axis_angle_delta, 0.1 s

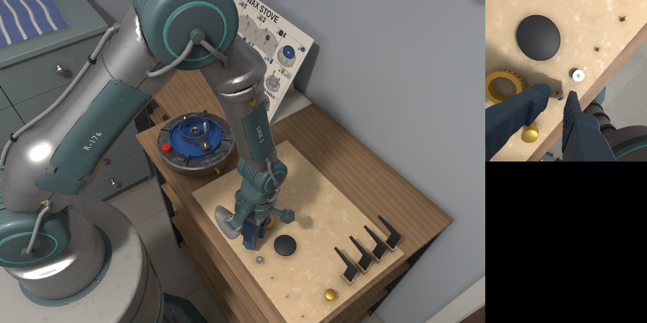R 369 -167 51, -15 -4 -99, -96 -23 16, 23. Camera 70 -460 893, 43 45 -78, 72 -69 -1

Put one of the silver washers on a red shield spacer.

position: 0.2 -0.2 0.1; rotation: 0.01 0.01 1.00 8.5
